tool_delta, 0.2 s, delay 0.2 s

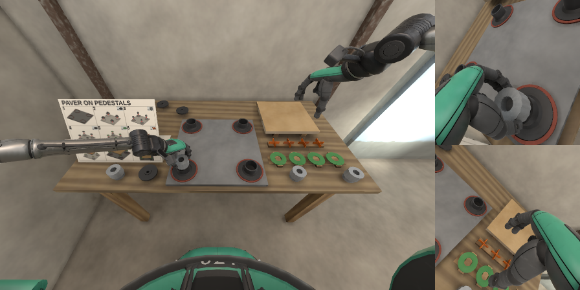R 290 262 405, 0 100 0, -18 0 98, 84, tips 15 -3 125, 24 96 126, 6 97 125, -10 40 66, -21 40 59. L -154 510 363, 0 100 0, -58 0 -81, 50, tips 15 -14 125, 24 -78 125, 6 -79 125, -10 -42 56, -22 -42 51. Base. Head 0 45. Camera 586, 0 75 66, 100 0 0

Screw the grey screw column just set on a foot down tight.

R500501500t500500500i500500500m500500500r500500499l500500500 L500501503500500536485t502466492i498516497m500516496r500500500l501501500 B500500500
